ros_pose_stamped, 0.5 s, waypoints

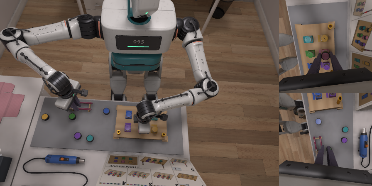R 373 -303 132, 0 0 -100, 94 -33 0, 13. L 462 24 76, 0 0 -100, 100 2 0, 36. Base. Camera 706 -35 989, -43 5 -90, 2 100 5
right_pose: {position: {x: 0.3726, y: -0.3026, z: 0.1317}, orientation: {x: 0.816, y: 0.579, z: 0.000, w: 0.000}}
right_gripper: {position: 0.0130}
left_pose: {position: {x: 0.4621, y: 0.0236, z: 0.0759}, orientation: {x: 0.702, y: 0.713, z: 0.000, w: 0.001}}
left_gripper: {position: 0.0363}
base: {forward: 0.0000, left: 0.0000, turn_left: 0.000}

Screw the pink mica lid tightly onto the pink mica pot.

right_pose: {position: {x: 0.3718, y: -0.3020, z: 0.1310}, orientation: {x: 0.816, y: 0.579, z: -0.001, w: 0.001}}
left_pose: {position: {x: 0.4621, y: 0.0236, z: 0.0619}, orientation: {x: 0.705, y: 0.709, z: 0.003, w: 0.001}}
left_gripper: {position: 0.0277}
base: {forward: -0.0002, left: 0.0000, turn_left: 0.000}
